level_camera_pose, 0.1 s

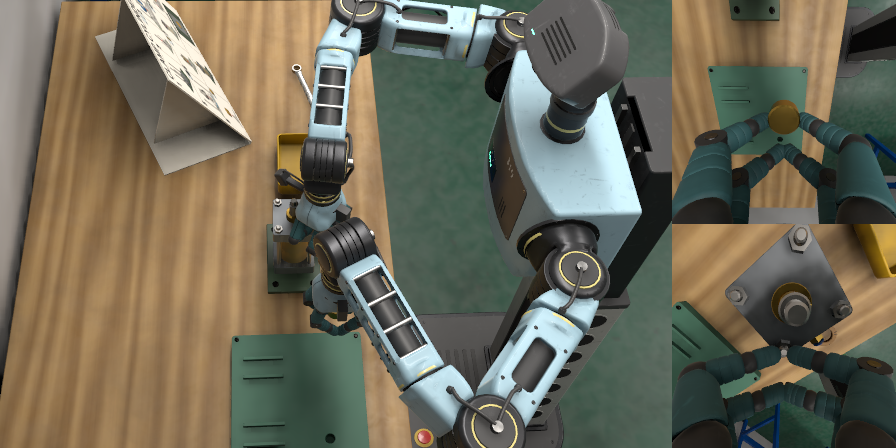R 34 1301 807, 0 100 0, 56 0 83, 4, tips 19 -10 110, 19 10 110, -19 5 107, -19 -5 107. L 62 1241 617, 0 100 0, 100 0 6, 22, tips 19 19 130, 19 -19 130, -19 -4 129, -19 5 130. Base. Camera 1447, 4 84 54, 100 -5 0
R509825452500600500556500583004t500500500i500500500m500500500r500500500 L515810404500600500600500506022t500500500i500500500m500500500r500500500 B500500500

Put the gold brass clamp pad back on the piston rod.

R508826451500600500570500572000t500515487i500480480m500485486r500515486 L515810404500600501600500506007t500475489i498541472m500534472r500465472
